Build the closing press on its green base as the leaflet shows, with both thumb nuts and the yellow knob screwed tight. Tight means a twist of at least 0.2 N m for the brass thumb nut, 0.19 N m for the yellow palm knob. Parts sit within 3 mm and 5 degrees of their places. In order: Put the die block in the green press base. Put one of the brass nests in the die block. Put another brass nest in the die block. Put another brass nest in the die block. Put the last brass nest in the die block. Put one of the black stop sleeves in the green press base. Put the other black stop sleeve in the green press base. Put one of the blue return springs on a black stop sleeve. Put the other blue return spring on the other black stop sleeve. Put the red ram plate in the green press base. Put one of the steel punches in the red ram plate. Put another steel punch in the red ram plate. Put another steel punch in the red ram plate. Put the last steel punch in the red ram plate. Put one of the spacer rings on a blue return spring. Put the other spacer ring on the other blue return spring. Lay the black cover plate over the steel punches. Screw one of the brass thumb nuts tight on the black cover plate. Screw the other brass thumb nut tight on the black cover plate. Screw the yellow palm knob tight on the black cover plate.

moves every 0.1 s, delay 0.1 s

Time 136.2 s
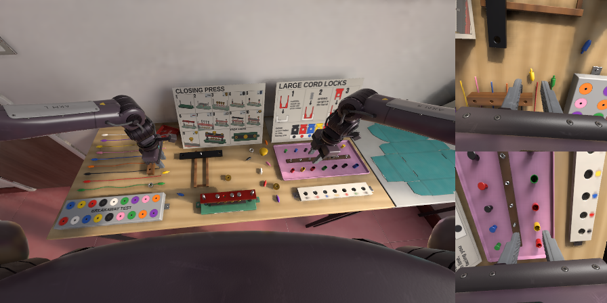C557 R596649338500600500508500400037e622546277 L429652335501600500508500400032e391543284 E498556

L452504521
L464503516
L477501511
L489500505
hold
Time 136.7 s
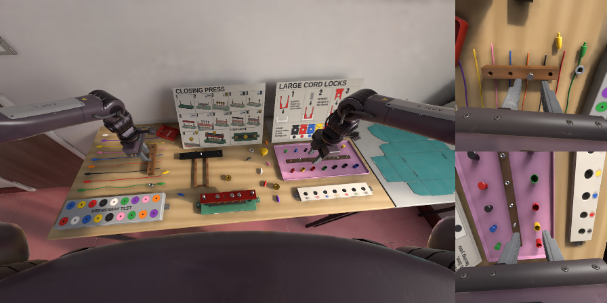C557 R596649338500600500508500400037e622546276 L410654344501600500508500400032e390547282 E498556

L500499499
L500499499
L500501499
L500512499
L500522499
L500524499
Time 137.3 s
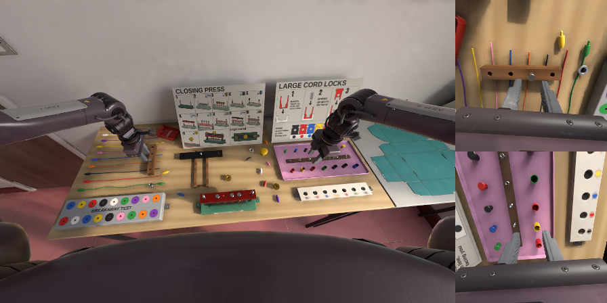C557 R596649338500600500508500400037e622546277 L409657345500600500508500400032e390548283 E498556

L500520500
L501512499
L500503498
hold
L500499499500500500469
